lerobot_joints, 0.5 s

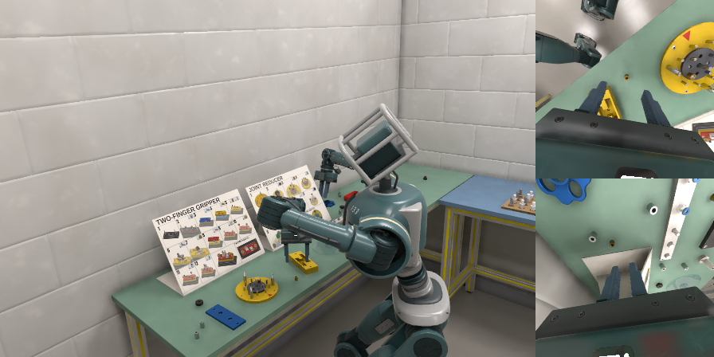R joints 103 90 -101 51 -72 97 79, 318 -677 106, 14 32 -94, -90 44 2, 18. L joints 111 6 -107 108 106 -70 16, 337 -40 93, 1 0 -100, 98 19 1, 62. Torso joints 317. Base. Camera 63 1309 861, 25 -92 -31, -97 -24 -6
{"right_j1.pos": 103.3, "right_j2.pos": 90.3, "right_j3.pos": -100.9, "right_j4.pos": 51.3, "right_j5.pos": -72.0, "right_j6.pos": 97.1, "right_j7.pos": 78.6, "right_grip.pos": 16, "left_j1.pos": 111.1, "left_j2.pos": 6.2, "left_j3.pos": -107.5, "left_j4.pos": 107.5, "left_j5.pos": 106.1, "left_j6.pos": -70.5, "left_j7.pos": 16.4, "left_grip.pos": 56, "t1.pos": 316.9, "forward.pos": 0.0, "left.pos": 0.0, "turn_left.pos": 0.0}

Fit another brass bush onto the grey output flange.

{"right_j1.pos": 97.0, "right_j2.pos": 84.0, "right_j3.pos": -104.1, "right_j4.pos": 42.5, "right_j5.pos": -65.6, "right_j6.pos": 91.8, "right_j7.pos": 73.6, "right_grip.pos": 16, "left_j1.pos": 109.8, "left_j2.pos": 5.7, "left_j3.pos": -108.5, "left_j4.pos": 106.8, "left_j5.pos": 104.7, "left_j6.pos": -69.6, "left_j7.pos": 16.4, "left_grip.pos": 56, "t1.pos": 316.9, "forward.pos": 0.1, "left.pos": 0.0, "turn_left.pos": 0.0}
